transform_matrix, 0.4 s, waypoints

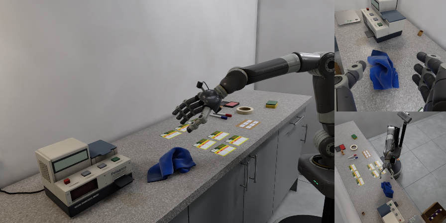R 753 81 194, 81 14 -57, 21 -98 5, 112, tips 0 -68 177, 30 68 179, 0 67 179, -30 68 179. Camera 849 1053 545, -2 -95 -30, -100 4 -6
matrix: 0.552 0.213 0.806 0.753 0.167 -0.975 0.144 0.081 0.817 0.055 -0.574 0.194; gripper: 0.112; thumb: 0.000 -0.068 0.177; index: 0.030 0.068 0.179; middle: 0.000 0.067 0.179; ring: -0.030 0.068 0.179

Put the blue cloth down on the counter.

matrix: 0.552 0.215 0.806 0.754 0.171 -0.975 0.144 0.080 0.816 0.058 -0.575 0.194; gripper: 0.152; thumb: 0.000 -0.090 0.177; index: 0.030 0.091 0.178; middle: 0.000 0.091 0.178; ring: -0.030 0.091 0.178
